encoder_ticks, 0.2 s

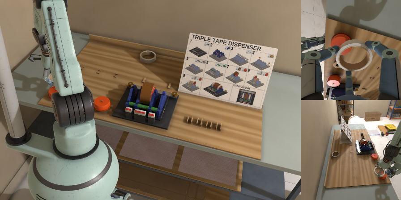R joints -45 25 117 -14 32 69, 303 306 109, 5 0 -100, 98 -21 5, 82, tips 0 -41 146, 48 19 147, -51 21 147. Torso joints 280. Base. Camera -612 -445 1035, 69 21 -69, 32 -95 3
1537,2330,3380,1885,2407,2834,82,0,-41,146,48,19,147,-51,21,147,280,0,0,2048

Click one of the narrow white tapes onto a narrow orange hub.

1507,2320,3426,1869,2382,2885,68,0,-32,144,11,11,139,-13,11,140,280,0,0,2048
